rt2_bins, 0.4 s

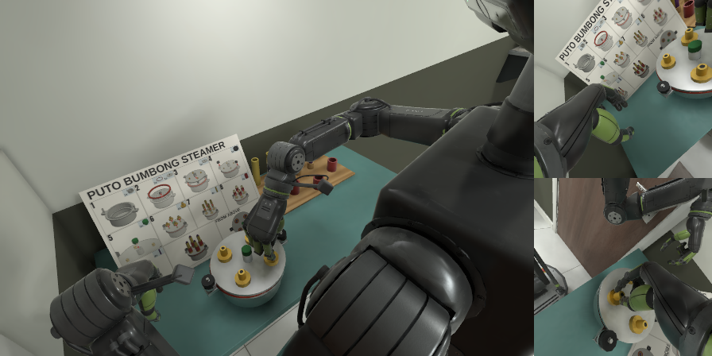R 316 116 945, 0 0 -100, -27 96 0, 0, tips 5 41 124, 25 56 125, 6 45 69, -10 41 62, -22 41 56. L 369 369 972, 0 0 -100, -93 36 0, 41, tips 15 -19 124, 23 -75 125, 6 -75 125, -10 -40 66, -22 -39 60. Base. Camera 11 356 1470, 61 -49 -62, -66 -75 -6

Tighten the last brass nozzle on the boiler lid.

0 128 128 128 128 128 128 255 129 129 127 126 129 128 128 128 128 128 128 128 128 128 128 128 128 128 128 128 128 147 128 128 128 128 128 128 128 128 128 128 128 128 128 128 128 128 128 128
